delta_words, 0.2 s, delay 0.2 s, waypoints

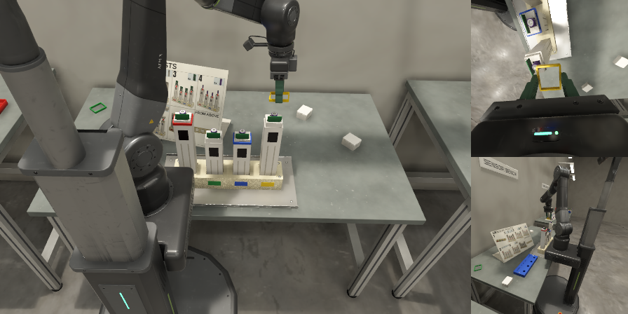R 139 581 821, 8 99 -13, 17 12 98, 46. Base. Camera 926, 1 72 70, 100 -2 0

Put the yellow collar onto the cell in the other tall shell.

R left 12 down 20 near 40 tipnear 2 ccw 8 tipright 1 close 10
